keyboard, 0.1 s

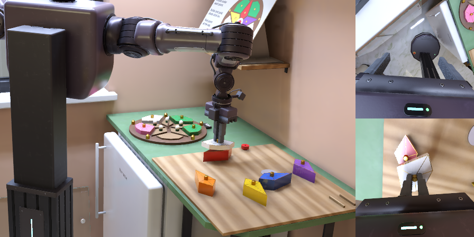R 175 658 1768, 0 100 -1, 66 0 -75, 11. L -458 339 2001, 0 100 0, 96 0 -27, 110. Base. Camera 755, 2 32 95, 100 -5 0

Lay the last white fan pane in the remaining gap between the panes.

R> a14 f1 w20 x11
